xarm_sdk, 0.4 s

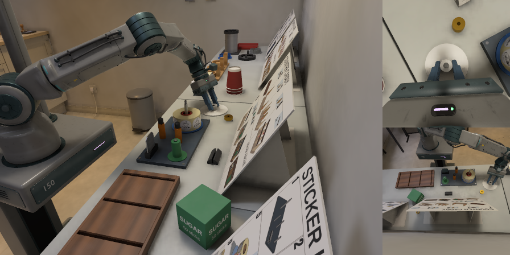R 416 547 780, 44 -15 -89, -31 -95 0, 29. Camera 745 -404 1235, -37 80 -48, 92 38 -6
arm.set_servo_cartesian([416.2, 547.0, 780.2, 179.8, -27.3, -18.1])
arm.set_gripper_position(224)

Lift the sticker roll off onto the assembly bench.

arm.set_servo_cartesian([417.0, 547.1, 779.6, 179.8, -27.3, -18.1])
arm.set_gripper_position(811)
